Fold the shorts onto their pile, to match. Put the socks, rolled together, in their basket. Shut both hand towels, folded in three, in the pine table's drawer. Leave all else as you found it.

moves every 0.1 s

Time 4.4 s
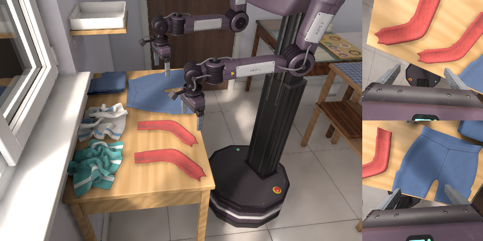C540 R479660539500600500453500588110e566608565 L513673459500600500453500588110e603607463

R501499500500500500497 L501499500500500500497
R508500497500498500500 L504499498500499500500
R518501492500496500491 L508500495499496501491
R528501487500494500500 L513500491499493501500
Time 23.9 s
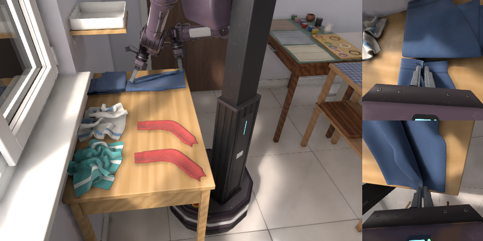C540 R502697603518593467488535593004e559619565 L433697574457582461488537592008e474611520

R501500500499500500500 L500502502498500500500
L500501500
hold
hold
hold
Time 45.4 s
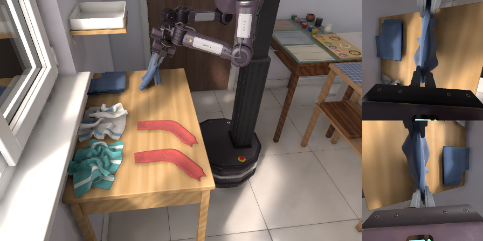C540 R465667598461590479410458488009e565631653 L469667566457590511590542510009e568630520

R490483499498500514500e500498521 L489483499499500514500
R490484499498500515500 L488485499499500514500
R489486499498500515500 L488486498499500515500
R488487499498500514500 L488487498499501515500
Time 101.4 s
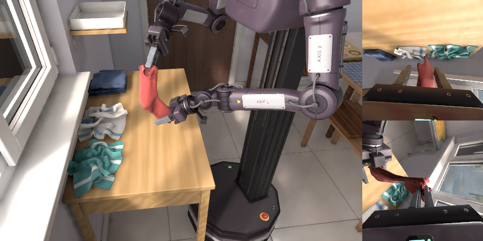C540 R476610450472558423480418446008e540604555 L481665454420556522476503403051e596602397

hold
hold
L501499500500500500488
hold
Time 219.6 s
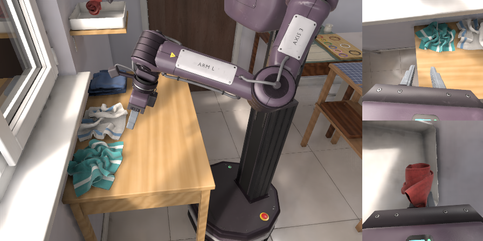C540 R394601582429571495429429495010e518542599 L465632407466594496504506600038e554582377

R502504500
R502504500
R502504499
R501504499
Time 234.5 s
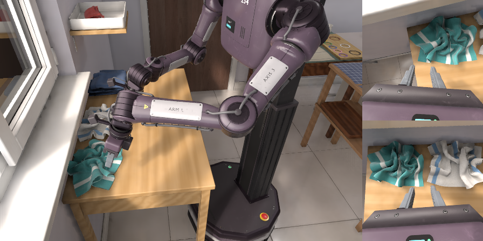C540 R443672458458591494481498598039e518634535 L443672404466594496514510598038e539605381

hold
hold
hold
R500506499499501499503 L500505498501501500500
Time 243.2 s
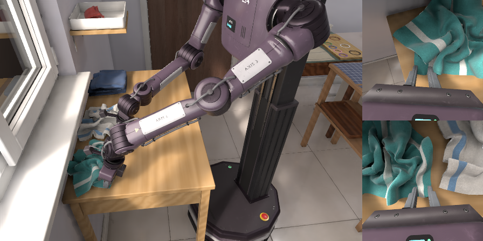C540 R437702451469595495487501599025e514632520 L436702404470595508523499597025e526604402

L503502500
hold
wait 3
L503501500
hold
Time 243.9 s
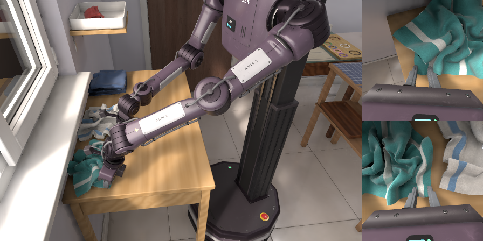C540 R437702451469595495487501599025e514632520 L436702404470595508522499597025e526604402

hold
L503502500
hold
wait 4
L503501500
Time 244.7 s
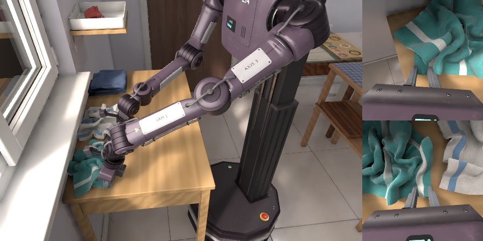C540 R437702451469595495487501599025e514632520 L436702404470595508522499597025e525604402

hold
hold
R501502501500500500495 L503502500500500500495
hold
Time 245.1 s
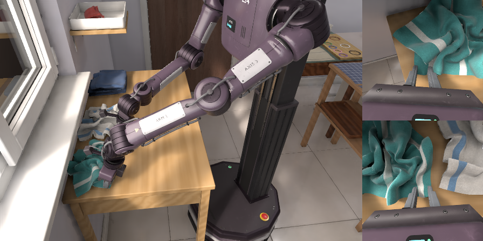C540 R437702451469595495487501599025e514632520 L436702404469595508523499597025e526604402

R501503501500500500495
hold
L503501500
hold
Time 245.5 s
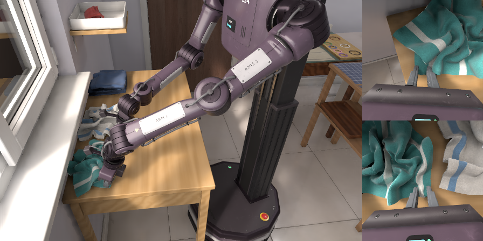C540 R437702451469595495487501599020e514632520 L436702404469595508523499597020e526604402

hold
L503502500
hold
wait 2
L503501500
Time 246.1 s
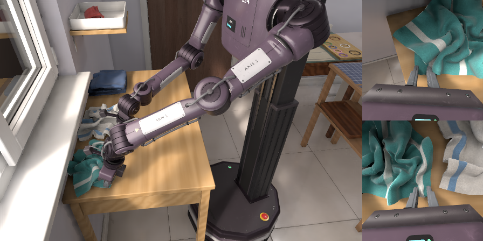C540 R437702451469595495487501599020e514632520 L436702404469595508523499597020e525604402

hold
hold
L503502500
hold
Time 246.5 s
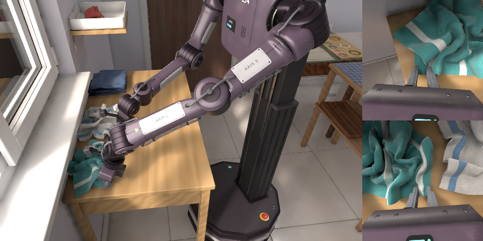C540 R437702451469595495487501599020e514632520 L436702404469595508523499597020e525604402

hold
hold
L503501500
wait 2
L503502500
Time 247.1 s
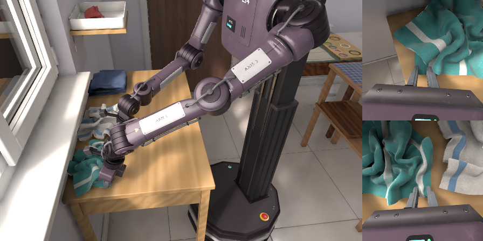C540 R437702451469595495487501599020e514632520 L436702404469595508523499597020e526604402

hold
hold
L503501500
hold
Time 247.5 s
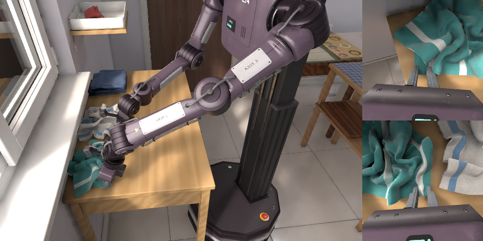C540 R437702451469595495487501599020e514632520 L436702404469595508523499597020e526604402

hold
L503502500
hold
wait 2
L503501500
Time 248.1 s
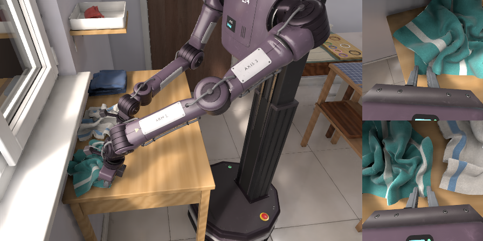C540 R437702451469595495487501599020e514632520 L436702404469595508523499597020e525604402

hold
hold
L503502500
hold
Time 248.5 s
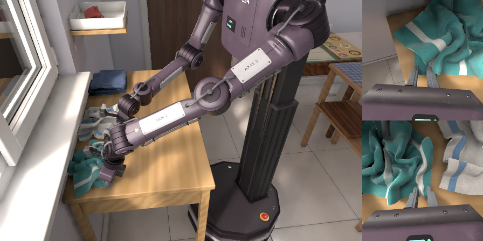C540 R437702451469595495487501599020e514632520 L436702404469595508523499597020e525604402

hold
L503501500
hold
hold
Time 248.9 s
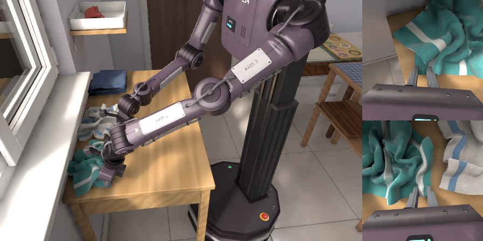C540 R437702451469595495487501599020e514632520 L436702404469595508523499597020e526604402

L503502500
hold
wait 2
L503501500
hold
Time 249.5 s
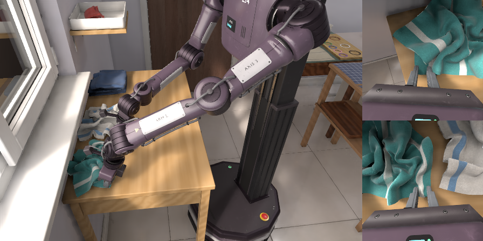C540 R437702451469595495487501599020e514632520 L436702404469595508523499597020e526604402

hold
L503502500
hold
hold
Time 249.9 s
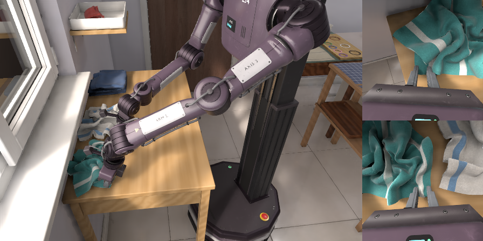C540 R437702451469595495487501599020e514632520 L436702404469595508523499597020e525604402

R501503501501500500494 L503501500499500500494
hold
L503502500
hold
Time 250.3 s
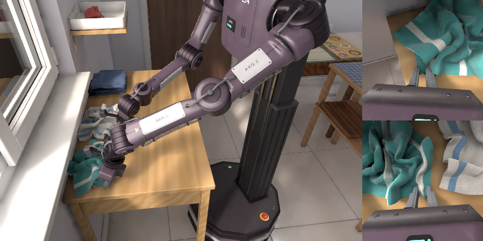C540 R437702451469595495487501599014e513632520 L436702404469595507523500597015e526604402

hold
hold
R501503502500500499496 L503502500500500500495
hold
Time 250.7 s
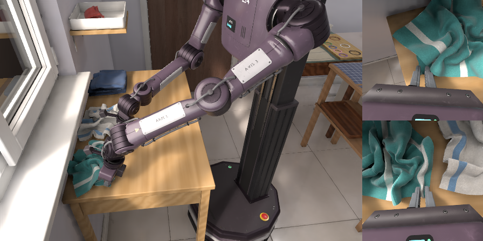C540 R437702451469595495487501599011e514632520 L436702404469595508523500597010e526604402

R501503501500500500497
hold
L504501500500499499497
hold
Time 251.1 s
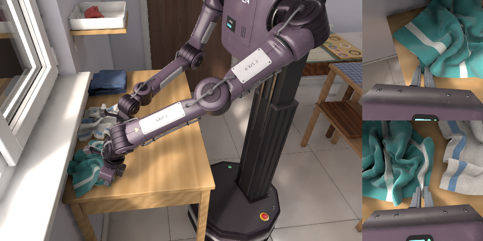C540 R437702451469595495487501599007e514632520 L436702404470595508522499598008e526604402

L503503500
R501504502 L503502500
hold
R501503502
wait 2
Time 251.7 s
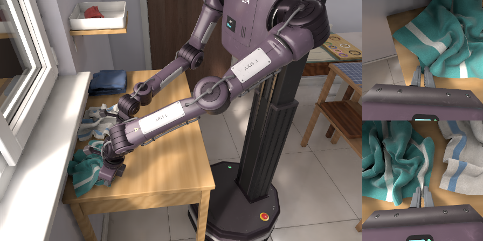C540 R437702451469595495487501599007e514632520 L436702404470595508522499598008e525603402

L504501500
hold
L503502500
hold
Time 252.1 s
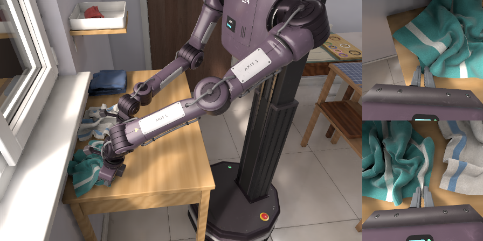C540 R437702451469595495487501599007e514632520 L436702404470595508522499598008e525604402

L504502500499500500500
hold
hold
hold
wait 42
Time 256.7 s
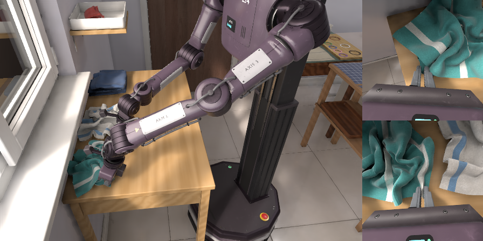C540 R437702451469595495487501599007e514632520 L436702404469595507522500597007e526604401

R502497502501501500500 L504495500500500500500
R502489503501502500500 L506487500
R503479503501503501500 L507480500500500501500
R505472504501503502500 L506474501500500502495
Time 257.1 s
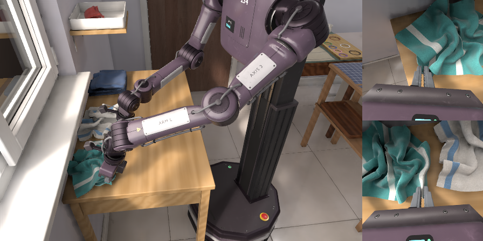C540 R437696452468595497490500600006e514632522 L437696404468595507522500597005e531606394

R506470505500503502500 L506472501
R506471505500503502500 L507472502501500501500
R506473505501503503500 L506472502501501503500
R506472505501503505500 L505472502501501504500
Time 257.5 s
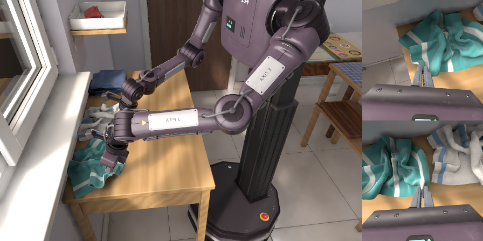C540 R440684454464593499495499600006e515633526 L439684404465593508523500597003e537607386

R506472506500503506500 L506473502502501504500
R506472507500504506500 L506473503502501505500
R507473508500504505500 L507473503501501505500
R507472508500503506500 L506472504501501505500
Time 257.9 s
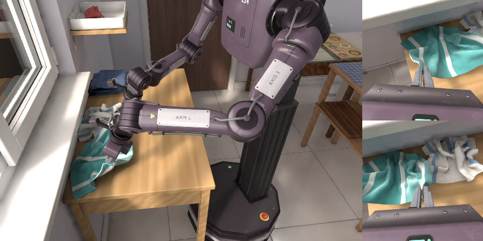C540 R443671457456590501500499600006e513632534 L442672405458590510524500597003e544607379

R507472509500503506500 L505473504501501504500
R507472511500504506500 L504473503501501504500
R508474511500504506500 L503474504502502505500e505494491
R508475511500504506500 L501474504502501505500
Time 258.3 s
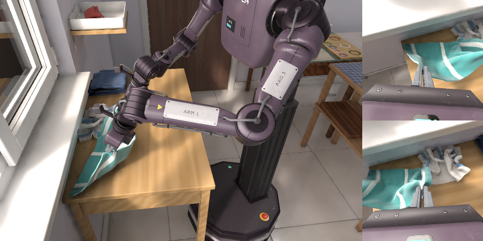C540 R446659462447585503506500600006e508628542 L443660407452587513526500597003e548606375

R508475513501504506500 L500474505502501505500
R508475515501503506500 L499474508502501505500
R508475516501503506500 L500475509501501505500
R508476517501504506500 L501475509501501506500
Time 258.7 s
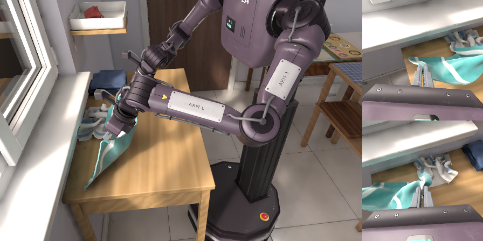C540 R449648468440579507511499599006e501622550 L443649410445582515527500596003e549604372

R508476519501504507500 L500476511502501506500
R508477520501504507500 L500477512502501505500
R508480520501504506500 L499479513502501505500
R508483520501503506500e496488515 L499481514502501505500
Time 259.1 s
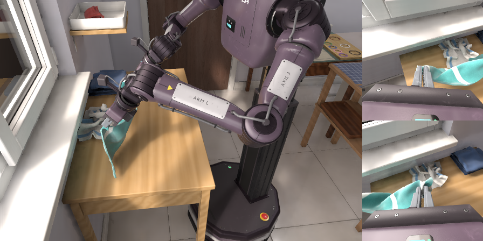C540 R452639477433573512517500599006e496613559 L442639415439577518528500596003e550604372

R509485521501503505500e498489515 L499484516501502505500
R509486522501504504500 L498486516501501504500
R509488523501504503500 L497488517501501503500
R510489525501504503500 L496488519501501503500
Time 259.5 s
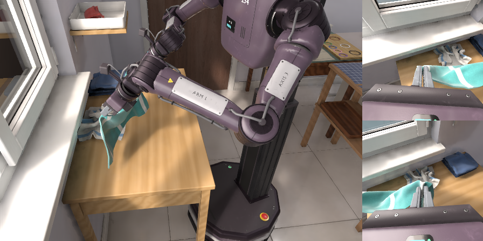C540 R455633487429569516522500598006e495608567 L440634423435573521530500595003e549605373

R510489527501504504500 L496490521501501503500
R510490527501503504500 L495491521
R508493522501502502500 L496493516501500502500
R505497515501502501500 L498495511
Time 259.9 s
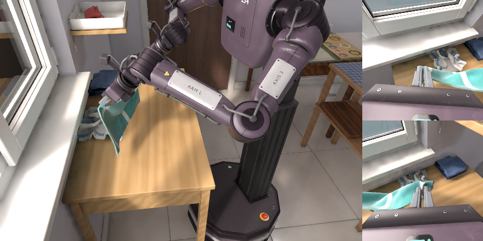C540 R459630498427565520526500597006e498600576 L438630431433571521530500595003e545605376

R503498507 L500497505500501501500
hold
hold
hold
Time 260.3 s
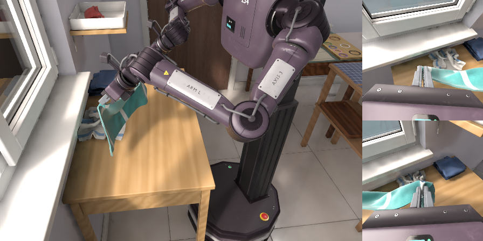C540 R459630499427565521526499596006e498599578 L437630431433571522531500595003e544605377

L502499500
R502500500500500501495
L501500499
R501499499500500500500
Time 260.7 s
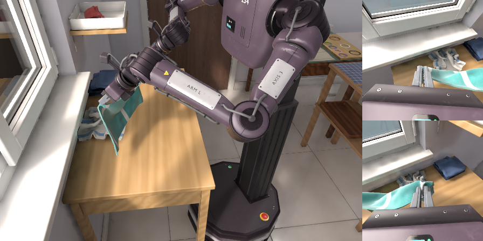C540 R459630499426564520526500596004e498599578 L437630431433571522531500595003e544605377

R501499499
hold
hold
hold
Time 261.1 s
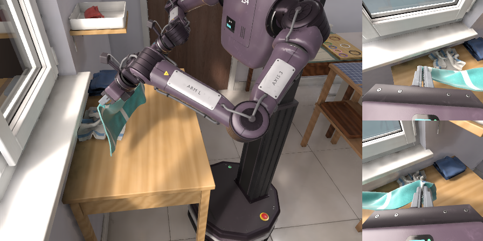C540 R459630499427565520526500596004e498599578 L437630431433571522531500595003e544605377

hold
hold
hold
hold
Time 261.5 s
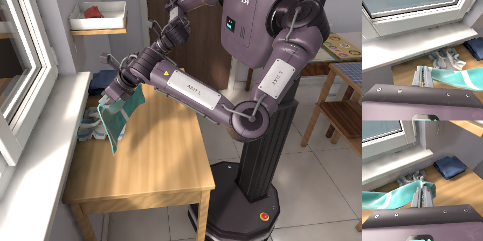C540 R459630499427565520526500596004e498599578 L437630431433571522531500595003e544605377

hold
hold
hold
hold
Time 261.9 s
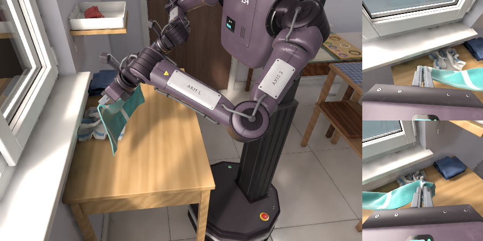C540 R459630499427565520526500596004e498599578 L437630431433571522531500595003e544605377

hold
hold
hold
hold
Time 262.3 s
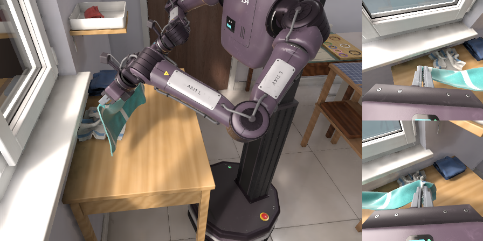C540 R459630499427565520526500596004e498599578 L437630431433571522531500595003e544605377

hold
hold
hold
hold
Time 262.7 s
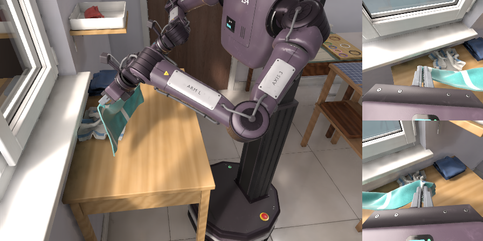C540 R459630499427565520526500596004e498599578 L437630431433571522531500595003e544605377

hold
hold
hold
hold
